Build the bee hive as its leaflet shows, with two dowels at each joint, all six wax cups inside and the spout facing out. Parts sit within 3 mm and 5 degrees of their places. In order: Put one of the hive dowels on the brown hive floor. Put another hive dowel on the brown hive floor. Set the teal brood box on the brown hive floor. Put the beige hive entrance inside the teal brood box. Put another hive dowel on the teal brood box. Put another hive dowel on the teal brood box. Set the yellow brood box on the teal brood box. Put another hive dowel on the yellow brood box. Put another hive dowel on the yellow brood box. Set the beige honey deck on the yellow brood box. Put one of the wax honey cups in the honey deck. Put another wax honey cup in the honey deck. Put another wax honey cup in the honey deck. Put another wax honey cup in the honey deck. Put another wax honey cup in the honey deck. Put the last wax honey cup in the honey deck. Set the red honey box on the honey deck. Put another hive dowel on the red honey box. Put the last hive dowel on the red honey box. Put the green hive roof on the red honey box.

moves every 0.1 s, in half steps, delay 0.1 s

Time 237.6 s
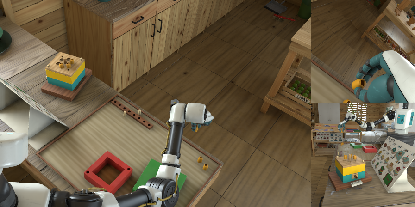C547 R567765468500600500554500584015t515532624i524562625m506562625r490542556l478542551e525751381

B519529562
B521533567
B521532566
B519529562
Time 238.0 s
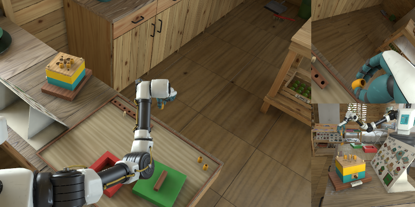C547 R526765501500600499537501593015t515532624i524562625m506562625r490542556l478542551e502751407

B516525553
B513519541
B508512525
B504504512
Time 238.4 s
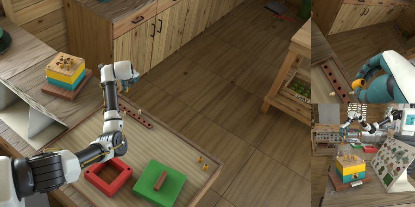C547 R487765522500600499522501598015t515532624i524562625m506562625r490542556l478542551e480750425

B507499511
B515496522
B524496536
B532495547
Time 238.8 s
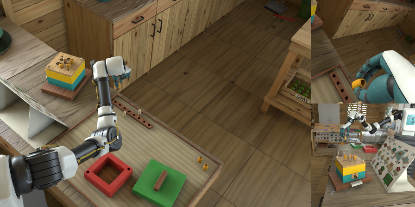C547 R478765528499600500517500599015t515532624i524562625m506562625r490542556l478542551e473750433

B538495555
B542494561
B541494561
B538495558
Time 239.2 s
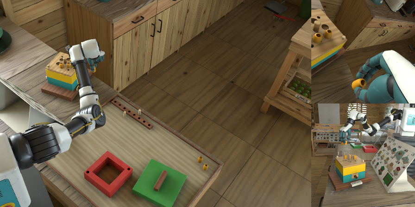C547 R442766556500600499500501600015t515532624i524562625m506562625r490542556l478542551e454750460

B534496551
B528496541
B519497529
B509499514
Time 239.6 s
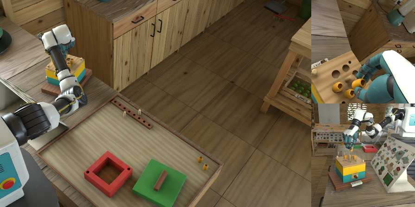C547 R405765576500600499485501599014t515532624i524562625m506562625r490542556l478542551e433750482

hold
hold
hold
hold
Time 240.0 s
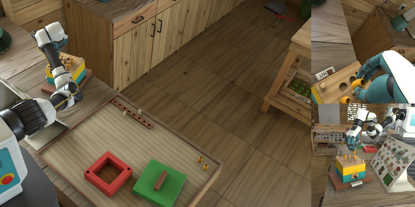C547 R400765577500600499482501598014t515532624i524562625m506562625r490542556l478542551e430750485

hold
hold
hold
hold
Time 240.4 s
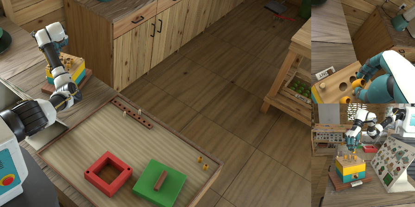C547 R399766578500600499482501598014t515532624i524562625m506562625r490542556l478542551e429750486

hold
R490516495
R482536498
R485546498
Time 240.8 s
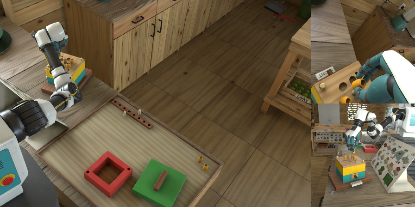C547 R399767578500600499483501598014t515532624i524562625m506562625r490542556l478542551e428751485

R494540497
R499530496
R502520496
hold
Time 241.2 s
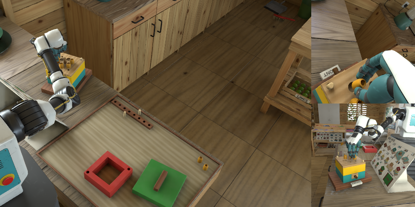C547 R397776578500600499482501598014t515532624i524562625m506562625r490542556l478542551e427755483

hold
hold
R497498497
hold
R499502496
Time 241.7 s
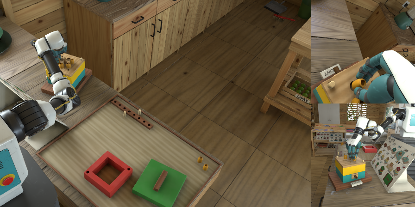C547 R397777578500600499483501598014t515532624i524562625m506562625r490542556l478542551e427755483

R500504494
R500508494
R500508497
hold
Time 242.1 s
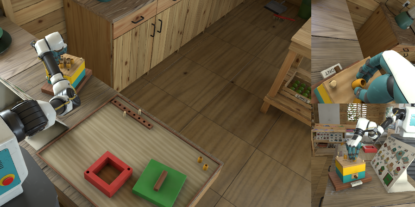C547 R397779578500600499483501598014t515532624i524562625m506562625r490542556l478542551e427756482

hold
hold
Rt501505499i499497499m500498499r500501500
Rt499500500i500499500m500499500r500500499
Rt500498500i500502500m500502500r500499500
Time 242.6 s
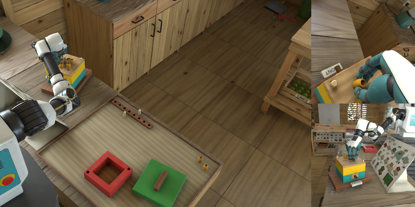C547 R397780578500600499483501598015t515532624i524562625m506562625r490542556l478542551e427756482

Rt500497500i500504500m500503500r500499500
Ri500503500
Ri500502500r500500501l500500501
Rr500500503l500499501
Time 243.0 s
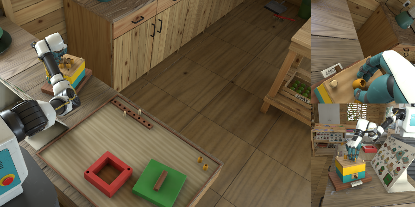C547 R397780578500600499482501598021t515529624i524565625m506565625r490541556l478542551e427756482

Rr500499503l501498505
R499492496t500499500r500499506l501499503
R497484497l501498504
R500470497l501498503
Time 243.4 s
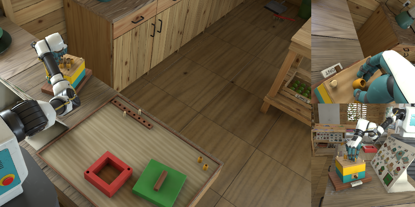C547 R397780578500600499483501598022t515528624i524565625m506565625r490540560l478540555e427756482

R502456496r500500502
R502440496r500500502l500500502
R501422499r500500502
R501432499r500500502
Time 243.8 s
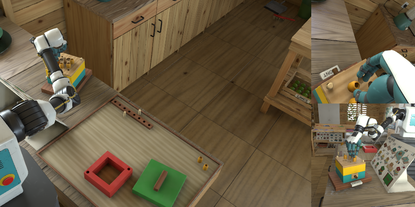C547 R397772578500600499483501598023t515528624i524566625m506565625r490540564l479538558e427753484

R500460497l500501501
hold
hold
hold
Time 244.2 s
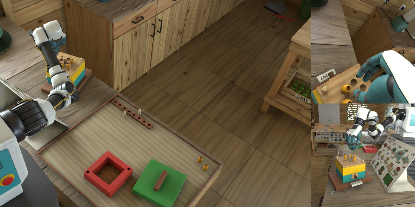C547 R397763578500600499483501598023t515528624i524566625m506565625r490540566l478539559e426750486

B497500496
B489501485
B478503469
B467505454
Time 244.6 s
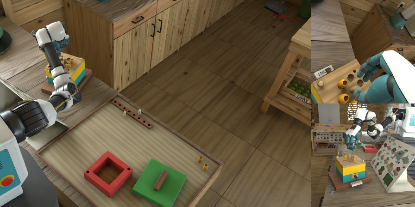C547 R404764576500600499486501599023t515528624i524566625m506565625r490540566l478539559e429750484

B458506443
B452507435
B452508433
B453508435
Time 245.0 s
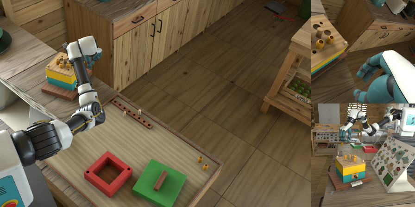C547 R450763551500600499503501600023t515528624i524566625m506565625r490540566l478539559e456750459

B457507439
B465506450
R497500505 B475504464
B486502481
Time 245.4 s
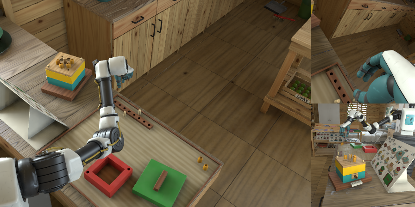C547 R486763522500600500520500598023t515528624i524566625m506565625r490540566l478539559e476750430

B494499491
B496494489
B492488479
B487482468
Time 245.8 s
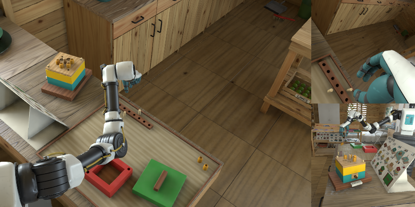C547 R494764518500600499524501597023t515528624i524566625m506565625r490540566l478539559e482750423

B482478459
B478474451
B476472446
B476471445
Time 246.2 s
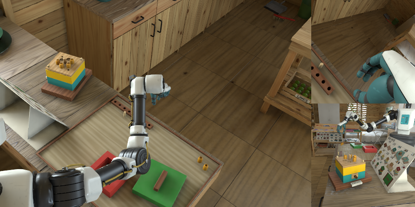C547 R530764497500600499537501593023t515528624i524566625m506565625r490540566l478539559e503750407

B476471445
B477473448
B481477455
B484480463
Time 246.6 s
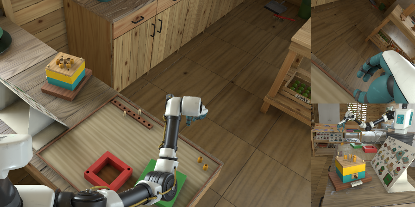C547 R567764469499600499552501586023t515528624i524566625m506565625r490540566l478539559e526750384

B488485473
B493492484
hold
hold
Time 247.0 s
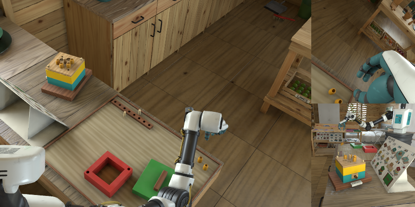C547 R582763453499600500558501582023t515528624i524566625m506565625r490540566l478539559e536750370

hold
hold
hold
hold
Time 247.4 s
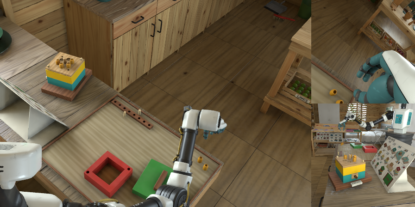C547 R581764455500600499557501582023t515528624i524566625m506565625r490540566l478539559e536750370

hold
hold
hold
hold
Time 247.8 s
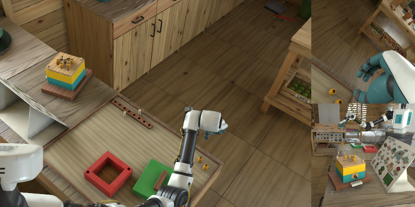C547 R582764455500600499557501582023t515528624i524566625m506565625r490540566l478539559e536750370

R498532506500502500500t500497500i500504500m500504500
R500568510500504500500t500493500i500508500m500508500
R502594508500508500500
R504600504500512498500
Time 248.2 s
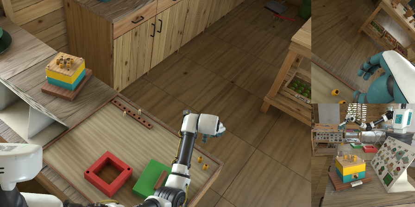C547 R582773456499600499559501581032t515523624i524571625m506571625r490540566l478539559e535752370

R502602500500512498500
R498600500502510498500
R498580498502508498500
R498558496
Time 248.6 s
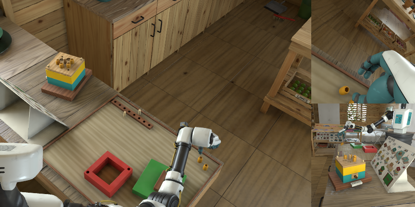C547 R583795457500600499565501576037t515521624i524573625m506573625r490540566l478539559e529759369

R496530496
hold
hold
hold
hold
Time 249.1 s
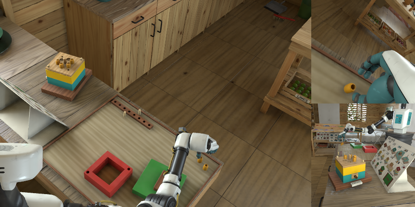C547 R582801457500600500566500575037t515521624i524573625m506573625r490540566l478539559e527762369

R498514500
R500532500
R500540500
R500536500
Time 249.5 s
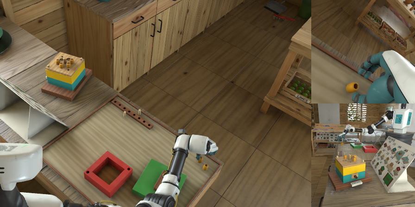C547 R583806457500600499566500575037t515521624i524573625m506573625r490540566l478539559e526762369

R498528498
R498518496
R496508494
R496500496
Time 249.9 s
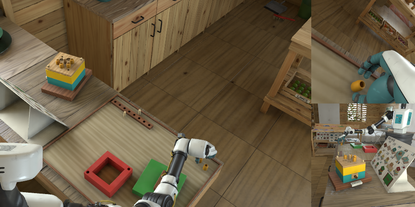C547 R583812457500600499566500575037t515521624i524573625m506573625r490540566l478539559e525763370

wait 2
Rt500506500i500495500m500495500
hold
Rt500506500i500495500m500495500
Rt500505500i500495500m500495500
